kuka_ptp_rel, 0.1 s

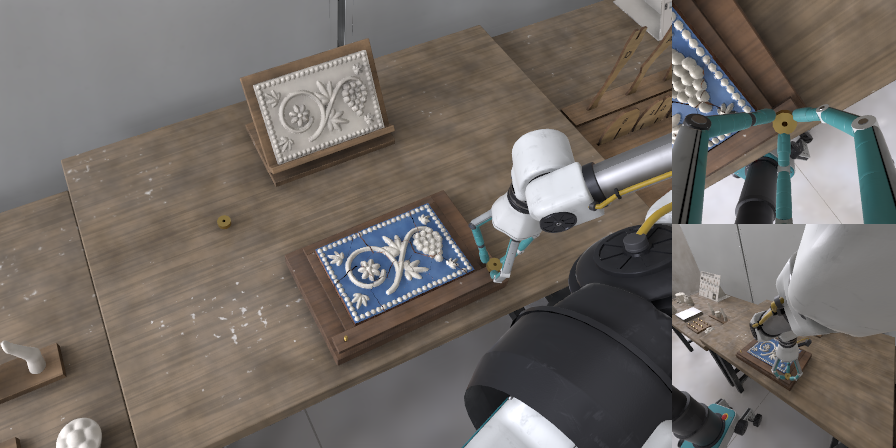R joints 48 100 -102 133 52 -49 -142, 231 -468 73, 0 0 -100, -99 -15 0, 22, tips 0 -17 199, 15 9 199, -15 9 199. Torso joints 527. Base. Camera 51 97 997, 40 -37 -84, -68 -73 0

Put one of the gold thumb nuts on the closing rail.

PTP_REL {A1 -0.07, A2 -0.23, A3 -0.12, A4 -0.10, A5 -0.26, A6 0.06, A7 0.27}
GRIP(7.0)
